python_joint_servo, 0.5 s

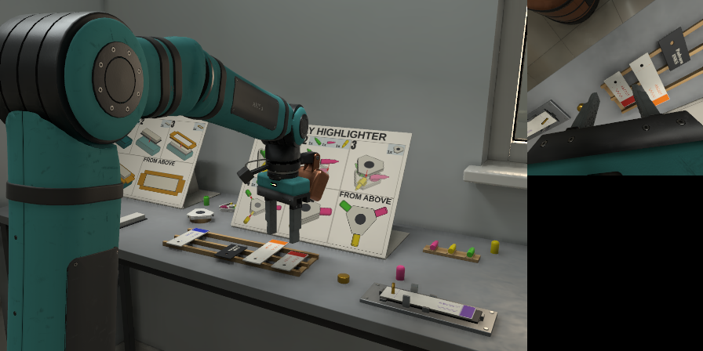R joints -24 3 104 0 73 25, 624 248 89, 0 -1 -100, 2 100 -1, 58. Camera -53 -457 455, 64 73 -24, 75 -66 0
arm.servo_j([-0.417, 0.051, 1.815, -0.007, 1.274, 0.444])
arm.gripper.move(0.058)

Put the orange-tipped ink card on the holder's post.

arm.servo_j([-0.524, 0.085, 1.836, 0.001, 1.218, 0.177])
